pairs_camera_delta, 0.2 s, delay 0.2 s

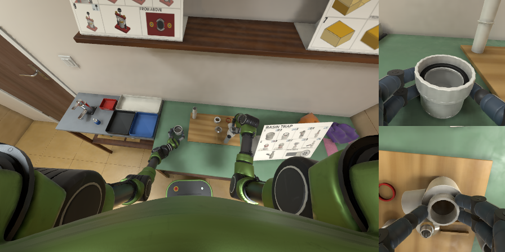R 325 18 960, 0 46 89, 8 89 -46, 34, tips 0 -25 145, 12 25 146, -12 26 147. L -90 40 1034, 23 -73 64, 97 21 -11, 53, tips 0 36 144, 12 -36 146, -12 -32 146. Base. Camera 1764, 0 -46 -89

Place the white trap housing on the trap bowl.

R: position x=-7 y=-8 z=-16 rotation rx=-0.1 ry=-1.2 rz=-2.2 grip=-15 thumb thumb_x=+0 thumb_y=+9 thumb_z=-3 index index_x=+0 index_y=-7 index_z=-2 middle middle_x=+0 middle_y=-7 middle_z=-2 | L: position x=+0 y=+0 z=+0 grip=-15 thumb thumb_x=+0 thumb_y=-25 thumb_z=-6 index index_x=+0 index_y=+22 index_z=-4 middle middle_x=+0 middle_y=+21 middle_z=-6 | base forward=+0 left=+0 turn_left=+0.0
